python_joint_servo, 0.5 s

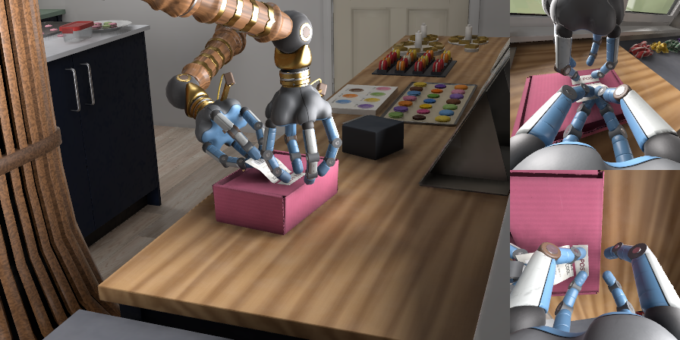R joints 20 85 -112 85 82 -67 121, 724 -23 900, 6 -1 -100, 60 -80 5, 53, tips 0 -37 179, 37 0 178, 0 36 178, -37 0 179. L joints 50 60 -133 121 146 58 57, 612 -5 915, 83 -44 -35, -5 -67 74, 2, tips 0 11 178, 12 -1 179, 0 -11 179, -12 0 178. Torso joints 419. Base. Camera 1202 -1338 1411, -38 86 -34, 92 39 -5
right.servo_j([0.347, 1.482, -1.949, 1.481, 1.438, -1.168, 2.110])
right.gripper.move(0.053)
right.move_thumb(0.000, -0.037, 0.179)
right.move_index(0.037, 0.000, 0.178)
right.move_middle(0.000, 0.036, 0.178)
right.move_ring(-0.037, 0.000, 0.179)
left.servo_j([0.880, 1.053, -2.323, 2.110, 2.543, 1.015, 0.999])
left.gripper.move(0.002)
left.move_thumb(0.000, 0.011, 0.178)
left.move_index(0.012, -0.001, 0.179)
left.move_middle(0.000, -0.011, 0.179)
left.move_ring(-0.012, 0.000, 0.178)
torso.move(0.419)
base.move(0.000, 0.000, 0.000)

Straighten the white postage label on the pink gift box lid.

right.servo_j([0.346, 1.480, -1.953, 1.482, 1.431, -1.165, 2.115])
right.gripper.move(0.054)
right.move_thumb(0.000, -0.036, 0.179)
right.move_index(0.037, 0.000, 0.179)
right.move_middle(0.000, 0.037, 0.179)
right.move_ring(-0.037, -0.001, 0.179)
left.servo_j([0.884, 1.059, -2.322, 2.122, 2.548, 1.018, 0.994])
left.gripper.move(0.010)
left.move_thumb(0.000, 0.015, 0.179)
left.move_index(0.016, -0.001, 0.179)
left.move_middle(0.000, -0.015, 0.180)
left.move_ring(-0.015, 0.000, 0.179)
